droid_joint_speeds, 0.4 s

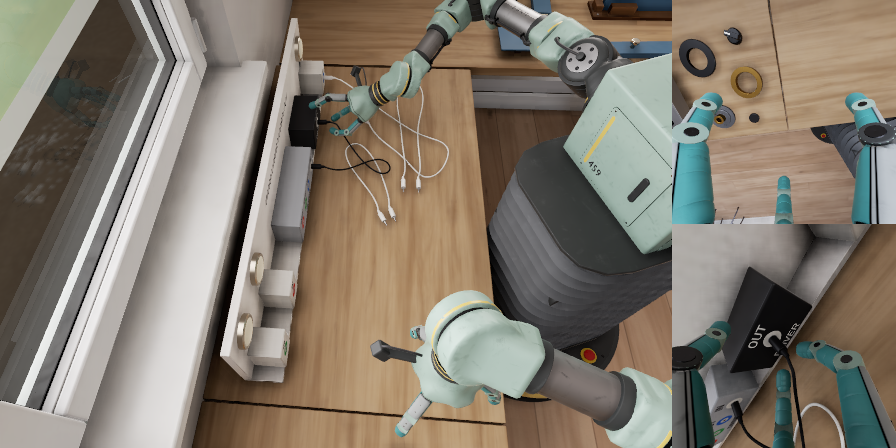R joints 44 82 -66 116 37 -62 -81, 509 -519 771, 72 -29 -63, -58 23 -78, 65, tips 0 -73 147, 21 12 147, -22 12 146. L joints 115 35 -102 77 -112 120 -90, 561 242 991, 0 0 -100, 0 -100 0, 142, tips 0 82 147, 71 -41 147, -71 -41 147. Torso joints 234. Base. Camera 716 338 1690, -11 -50 -86, -96 29 -4

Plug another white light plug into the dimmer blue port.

[-0.01, 0.01, 0.00, -0.02, -0.01, 0.03, -0.01, 0.54, 0.000, 0.000, 0.000, 0.000, 0.000, 0.000, 0.000, 0.000, 0.000, 0.00, 0.00, 0.00, 0.00, 0.00, 0.00, 0.00, 0.00, 0.000, 0.000, 0.000, 0.000, 0.000, 0.000, 0.000, 0.000, 0.000, 0.000, 0.000, 0.000, 0.000]
